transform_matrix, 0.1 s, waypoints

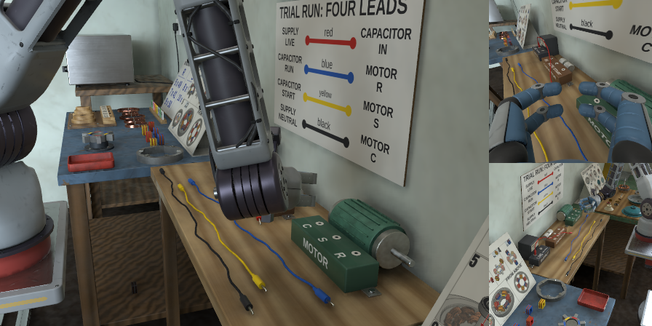R 760 -45 131, 51 79 -34, 84 -54 0, 22, tips 18 -19 131, 18 19 131, -18 20 131, -18 -19 131. Base. Camera 448 -727 404, 32 90 -29, 94 -34 0
matrix: 0.182 0.842 0.509 0.760 0.285 -0.540 0.792 -0.045 0.941 0.000 -0.338 0.131; gripper: 0.022; thumb: 0.018 -0.019 0.131; index: 0.018 0.019 0.131; middle: -0.018 0.020 0.131; ring: -0.018 -0.019 0.131
base: 0.000 0.000 0.000

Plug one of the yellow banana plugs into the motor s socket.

matrix: 0.227 0.926 0.301 0.743 0.563 -0.377 0.735 -0.061 0.794 0.003 -0.607 0.124; thumb: 0.019 -0.019 0.131; middle: -0.018 0.019 0.130
